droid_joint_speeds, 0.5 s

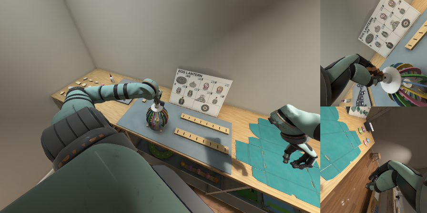R joints 93 34 -109 72 -137 127 -104, 488 -232 257, -36 -16 -92, 26 -96 7, 9, tips 13 28 105, 17 50 105, 4 50 105. L joints 3 72 -13 132 63 -101 92, 367 390 251, -1 15 -99, -95 -32 -4, 7, tips 13 -29 104, 17 -49 106, 3 -50 105. Torso joints 446. Base. Head 44 48. Camera 50 56 717, 48 46 -75, 69 -72 0

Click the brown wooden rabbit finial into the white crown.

[0.00, 0.00, 0.00, 0.00, 0.00, 0.00, 0.00, 0.89, 0.000, 0.000, 0.000, 0.000, 0.000, 0.000, 0.000, 0.000, 0.000, -0.02, -0.01, 0.00, 0.00, -0.04, 0.02, 0.00, 1.00, 0.000, 0.000, 0.000, 0.000, 0.000, 0.000, 0.000, 0.000, 0.000, 0.000, 0.000, 0.000, 0.000, 0.00, 0.00]
